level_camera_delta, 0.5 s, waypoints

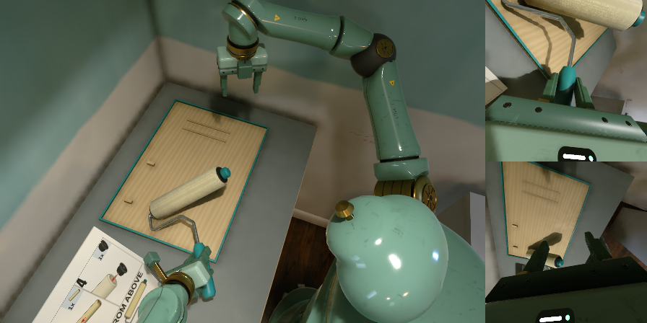R 23 609 603, 0 100 0, 98 0 18, 70. L -66 817 238, 24 65 72, 81 -54 22, 31. Base. Camera 911, 4 84 53, 100 -5 0

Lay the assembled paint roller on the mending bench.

R499500500500500500500 L490525485494505531490 B500500500
